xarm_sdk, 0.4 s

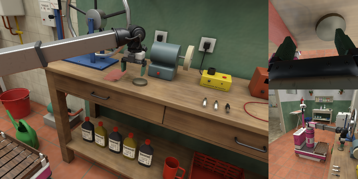R 684 -715 56, 0 1 -100, 7 -100 -1, 94. Camera -45 -1042 379, 81 35 -48, 43 -90 7
arm.set_servo_cartesian([683.6, -715.4, 55.8, -179.6, 0.2, 3.9])
arm.set_gripper_position(850)

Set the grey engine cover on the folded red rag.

arm.set_servo_cartesian([679.3, -754.6, 49.9, -179.9, -0.1, 3.9])
